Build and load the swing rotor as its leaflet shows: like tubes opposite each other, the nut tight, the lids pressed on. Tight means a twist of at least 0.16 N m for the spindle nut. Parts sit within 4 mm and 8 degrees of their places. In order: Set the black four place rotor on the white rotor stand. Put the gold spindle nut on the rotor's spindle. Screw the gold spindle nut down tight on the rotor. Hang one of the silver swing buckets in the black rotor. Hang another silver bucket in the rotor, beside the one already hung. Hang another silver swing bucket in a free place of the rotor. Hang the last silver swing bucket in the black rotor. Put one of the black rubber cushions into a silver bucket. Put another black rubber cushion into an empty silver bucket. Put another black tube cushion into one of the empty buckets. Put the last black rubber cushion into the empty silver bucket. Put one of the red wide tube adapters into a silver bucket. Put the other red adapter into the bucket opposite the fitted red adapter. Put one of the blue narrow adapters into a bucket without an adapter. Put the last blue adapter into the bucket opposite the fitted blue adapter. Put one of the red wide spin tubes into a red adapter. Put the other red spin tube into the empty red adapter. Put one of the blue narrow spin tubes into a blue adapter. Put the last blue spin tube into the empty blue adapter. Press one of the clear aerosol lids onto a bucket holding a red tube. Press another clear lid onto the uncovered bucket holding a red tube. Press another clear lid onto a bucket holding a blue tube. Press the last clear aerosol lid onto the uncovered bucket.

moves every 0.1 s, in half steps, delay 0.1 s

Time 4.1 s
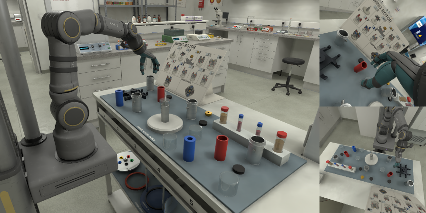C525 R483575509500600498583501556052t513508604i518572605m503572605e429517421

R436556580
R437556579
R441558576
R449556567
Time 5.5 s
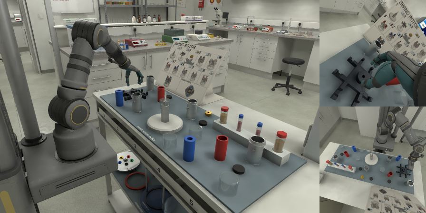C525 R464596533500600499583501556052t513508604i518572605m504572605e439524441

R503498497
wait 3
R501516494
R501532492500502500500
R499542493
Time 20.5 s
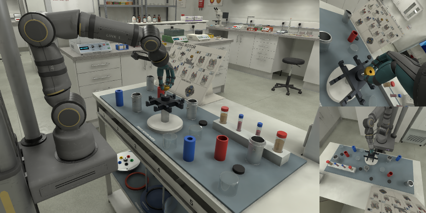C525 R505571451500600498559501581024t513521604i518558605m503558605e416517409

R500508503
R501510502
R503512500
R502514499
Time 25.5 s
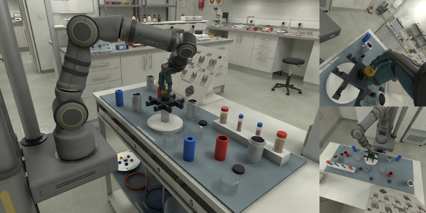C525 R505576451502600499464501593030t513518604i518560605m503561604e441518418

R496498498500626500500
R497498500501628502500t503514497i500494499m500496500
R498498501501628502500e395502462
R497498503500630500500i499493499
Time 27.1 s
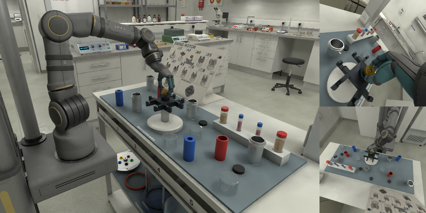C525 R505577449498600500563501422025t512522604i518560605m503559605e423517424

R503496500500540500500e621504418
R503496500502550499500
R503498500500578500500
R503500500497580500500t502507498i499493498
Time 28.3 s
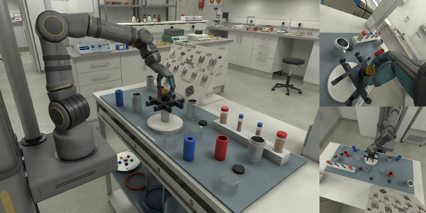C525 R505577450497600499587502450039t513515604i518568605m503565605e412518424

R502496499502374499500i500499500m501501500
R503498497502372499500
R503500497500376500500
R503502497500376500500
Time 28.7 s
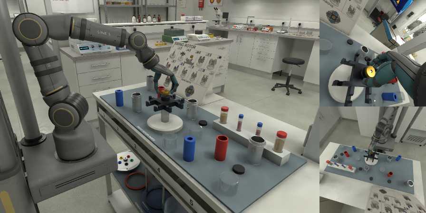C525 R505576451499600498596501529041t513513604i518567605m504566605e408518412

R504504499500374500500
R504502499500372500500
R504500499500370500500
R503500500500370500500
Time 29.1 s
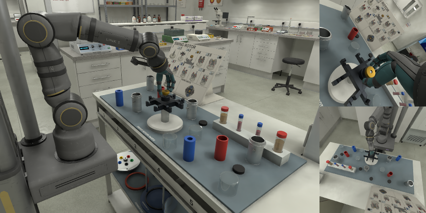C525 R505576451501600498545502589041t513513604i518567605m504566605e421516407

R503502500501370502500
R503502500501370502500t500506500i500494500m500495500
R503502500500370503500t500511500i500489500m500489500
R500502500500394503500t500502500i500498500m500499500
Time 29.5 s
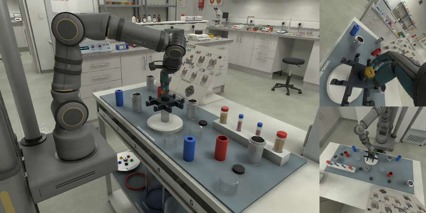C525 R504576451503600500464501593032t513517604i518562605m504562605e440518418

R500502500500440503500t500505499i500498499m500499500
Rt501509498i500497499m500500499
R499500498498496501500t501513497i500493498m500497499
hold
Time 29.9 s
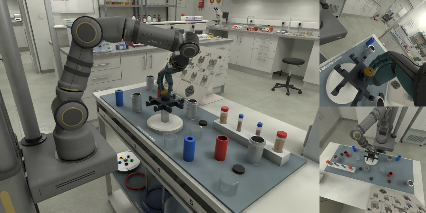C525 R504576451502600501441501580027t513519604i518559605m504560604e446520421

Rt501513497i500494499m500497500
R498500501498524501500
R500500503498568501500
R498500501498606501500i499494499
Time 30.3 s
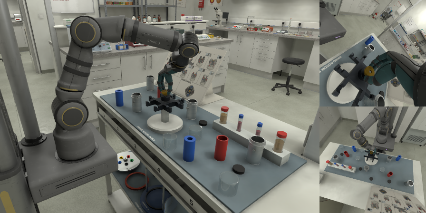C525 R504576451502600500455501589026t512520604i518558605m504558605e443519419

R498500501500624500500
R498500501501630502500
R500500503501630502500e393498450
R500500503500630500500
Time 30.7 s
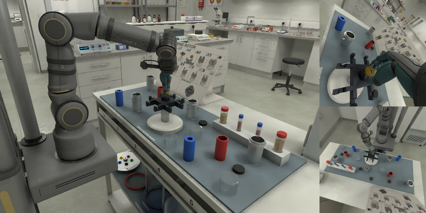C525 R505576451501600498533501594026t511520604i518559605m504558605e424516409

R501500502500630500500
R501500502500628500500
R501500502500626500500t504511498i500493498m500497499
R501500502499626498500
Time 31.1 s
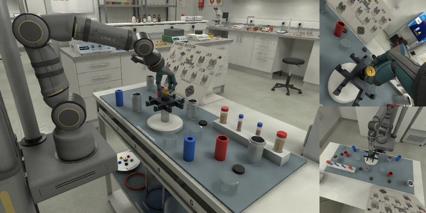C525 R505576451498600498592502540025t511521604i518560605m503559605e410518410

R501500502499628498500
R501500502499630498500e510502574
R503502500499630498500
R503502500497624500500
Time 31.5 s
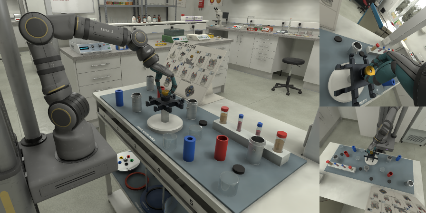C525 R505576450497600500592502460025t513522604i518560605m503559605e411518422

R501502502497614500500i499491498
R502498499499604498500e661496442
R502498499500608497500
R502500499500614497500t501508498
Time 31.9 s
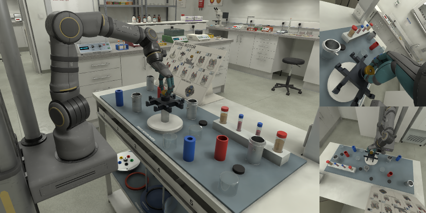C525 R505576449498600501544502410025t514522604i519561605m503559605e438518416

R503502500497560500500t500504499i499496499m500499499
R500500500497474500500t499500500i500501500m500501500
R497498500500414500500t500499500i500502500m500502500
R499502498500398500500t500499500i500502500m500502500e320474560
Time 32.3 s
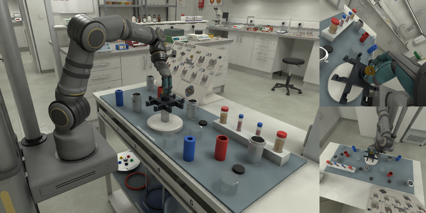C525 R505576449498600501541502409028t514521604i518562605m503560605e439518415

R502504499497400500500t500498500i500502500m500503500
R503498500499392498500t500496500i500503500m500504500
R503494500502380499500t500493500i500506500m500505500
R502492499503374497500t499493500i500504500
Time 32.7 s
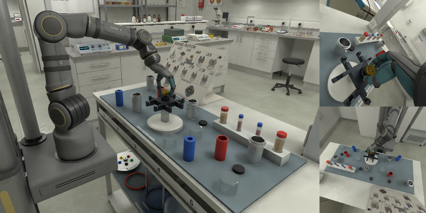C525 R505577450497600498590502457035t514517604i518566605m503564605e411518423

R503494497502372499500i500501500
R503498497502374499500
R503500497500376500500
R504502499501376502500
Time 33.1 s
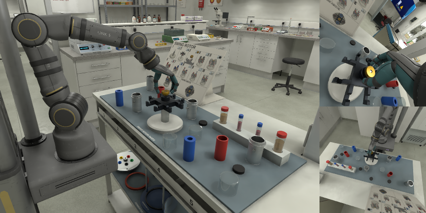C525 R505576451499600498593501536042t513512604i518567605m503567605e409518411

R503502500501374502500
R503502500501370502500
R503500500502370499500
R504500502500370500500
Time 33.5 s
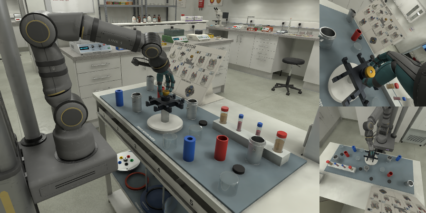C525 R505576451501600498537502593042t513512604i518567605m503567605e423516408

R503500503501370502500t500503500i499498500m500499500
R501502502500370503500t500508500i499492500m500493500
R500502500500380503500t500511500i500488500m500489500
R500502500500454503500t500502500i500497500m500497500
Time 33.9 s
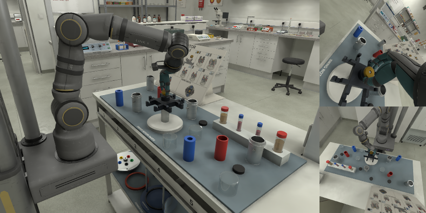C525 R504576451503600500458502591030t513518604i518560605m503561605e442519419

R498502501500542503500t500504499i500499500m500502500
R497500500500604503500t500509498i500498499m500502500
R497500500501624502500t501512498i500495499
R498500501501628502500t501511498i500495499m500498500
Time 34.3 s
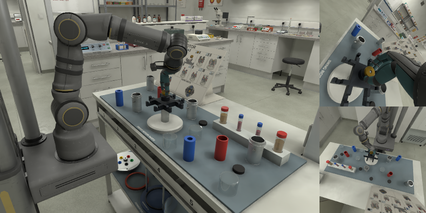C525 R505577451502600499501501600028t511520604i518559605m503561605e432517413

R500500503500628500500t503510498
R500498503500626500500t503512497i499492498m500496499
R500498503500624500500i499491498e418510500
R500498503500624500500
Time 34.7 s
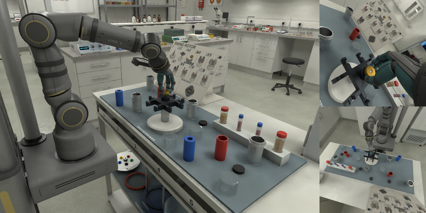C525 R505577451499600498574502568025t511521604i518560605m503559605e415517406

R500498503499624498500
R500498503499624498500t504511498
R501500502499626498500
R501500502499630498500
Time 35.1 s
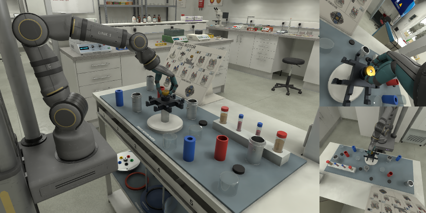C525 R505577450498600499600502494025t511522604i518560605m503560605e408519417

R501500502497630500500
R501502502497630500500
R503500500499630498500
R503498500500630497500
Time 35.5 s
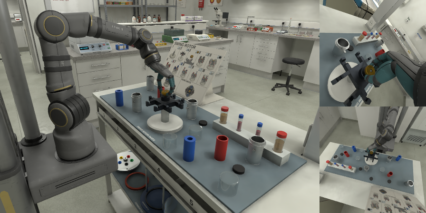C525 R505577450497600500563502422025t513523604i518561605m503559605e427517420

R503498500499628498500t502509498
R502500499497564500500t501504499i500495499m500499500
R502500499497476500500t500501500i500501500m500501500
R499498498500408500500t500499500i500502500
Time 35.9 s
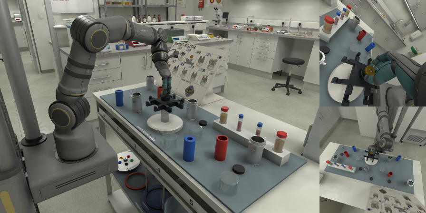C525 R505577449498600501526502403026t513521604i518561605m503560605e445520415

R499500498498386501500t500499500i500502500m500502500e317478550
R500502500498380501500t500498500i500502500m500503500
R503496500500376500500t500497500i500504500m500504500
R504494499503372497500t500493500i500505500m500505500
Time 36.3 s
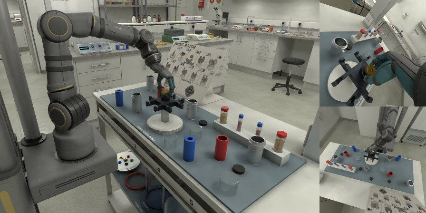C525 R505577450497600499585502448032t513519604i518565605m503563605e414518423

R503494497503372497500t500493500
R502496499502374499500i500501500
R502498499502376499500i500499500
R503500500502376499500
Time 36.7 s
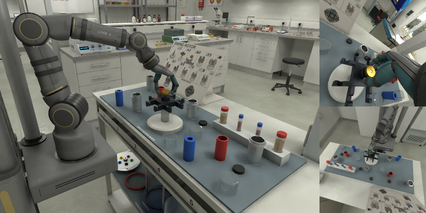C525 R505576451499600498596502527041t513513604i518568605m503566605e408518412

R504502499501378502500
R504502499501376502500
R504500502501374502500
R503500503502370499500
